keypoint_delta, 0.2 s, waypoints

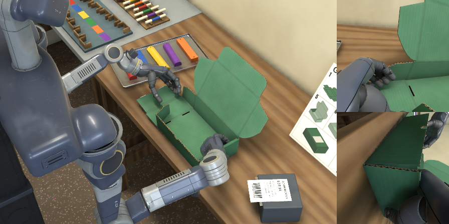R 136 1234 1044, 58 68 45, -57 -5 82, 3, tips 15 37 123, 18 55 123, 5 55 124, -12 55 121, -28 55 109. L -36 1190 1284, 42 67 -61, -82 0 -57, 60, tips 15 -9 124, 21 -84 125, 4 -84 125, -12 -85 122, -27 -87 109. Base. Camera 1259, -2 70 71, 100 3 0

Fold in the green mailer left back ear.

R499513499500496506505496499t505537480i502485493m500490495r500496499l500499500 L501499524485503498497504496t500500500i500500500r500500500l500501500 B500500500
